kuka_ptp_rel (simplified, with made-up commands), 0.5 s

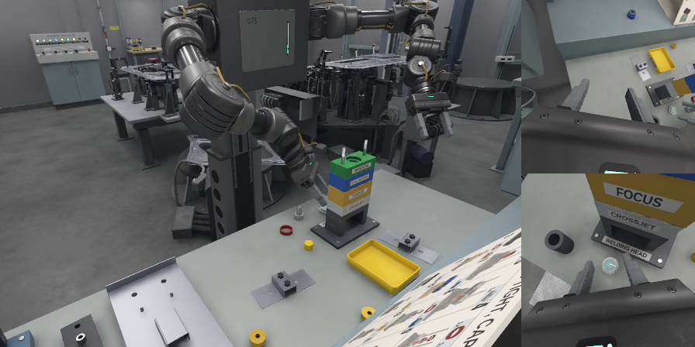R joints 72 21 -120 119 -28 -60 -58, 441 -61 56, 51 35 -78, 56 -83 -1, 52. L joints 95 55 -117 118 -24 -26 -73, 582 236 218, 62 -36 -70, -50 -87 0, 66. Torso joints 891. Base. Camera 953 -681 528, -71 54 -45, 61 79 -2

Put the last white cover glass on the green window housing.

R: PTP_REL {A1 -0.20, A2 -0.36, A3 0.18, A4 -0.17, A5 -0.40, A6 -0.17, A7 0.35}
L: PTP_REL {A1 -0.09, A2 -0.12, A3 0.02, A4 -0.17, A5 0.07, A6 0.04, A7 -0.02}
